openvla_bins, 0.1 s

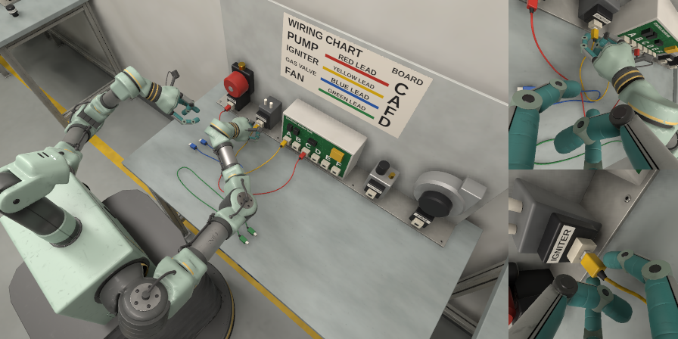R 1 -165 1245, 51 -17 84, -40 82 41, 31, tips 0 28 103, 18 10 146, -18 10 147. L -199 -201 1101, 76 28 59, 65 -45 -62, 35, tips 0 -29 102, 21 -12 147, -21 -12 147. Base. Camera 1896, -3 -52 -85

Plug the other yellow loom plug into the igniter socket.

127 129 127 128 128 128 56 128 128 128 128 128 128 128 128 128 128 128 128 128 128 128 64 128 128 128 128 128 128 128 128 128 128 128 128
